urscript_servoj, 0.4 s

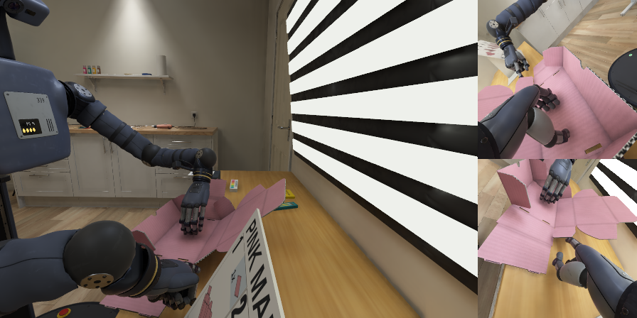R joints 27 43 -26 88 75 -70 -48, 535 -273 13, 1 -1 -100, 48 87 0, 0, tips 33 78 95, 24 142 98, 5 40 64, -10 37 59, -21 37 56. L joints 44 19 -47 78 76 -81 -64, 516 39 17, 1 -1 -100, 20 98 -1, 53, tips 15 -12 124, 20 -81 125, 4 -79 125, -13 -81 122, -28 -83 110. Torso joints 656. Base. Camera 654 -604 376, 1 98 -22, 100 -1 2
servoj([0.4683, 0.7496, -0.4455, 1.5276, 1.3005, -1.2270, -0.8295]) # right
rq_move(255) # right
set_thumb([0.033, 0.078, 0.095]) # right
set_index([0.024, 0.142, 0.098]) # right
set_middle([0.005, 0.040, 0.064]) # right
set_ring([-0.010, 0.037, 0.059]) # right
set_little([-0.021, 0.037, 0.056]) # right
servoj([0.7699, 0.3362, -0.8266, 1.3573, 1.3282, -1.4141, -1.1194]) # left
rq_move(115) # left
set_thumb([0.015, -0.012, 0.124]) # left
set_index([0.020, -0.081, 0.125]) # left
set_middle([0.004, -0.079, 0.125]) # left
set_ring([-0.013, -0.081, 0.122]) # left
set_little([-0.028, -0.083, 0.110]) # left
set_torso([0.656])
set_base([0.000, 0.000, 0.0000])

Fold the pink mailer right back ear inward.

servoj([0.5247, 0.7176, -0.4971, 1.5703, 1.3391, -1.3200, -0.8943]) # right
set_index([0.032, 0.146, 0.093]) # right
set_middle([0.005, 0.039, 0.065]) # right
servoj([0.7593, 0.3315, -0.8356, 1.3287, 1.3192, -1.4028, -1.1413]) # left
rq_move(120) # left
set_thumb([0.015, -0.015, 0.124]) # left
set_index([0.020, -0.080, 0.125]) # left
set_middle([0.004, -0.080, 0.125]) # left
set_ring([-0.013, -0.082, 0.122]) # left
set_little([-0.027, -0.083, 0.110]) # left
set_torso([0.655])
set_base([0.000, 0.000, 0.0007])
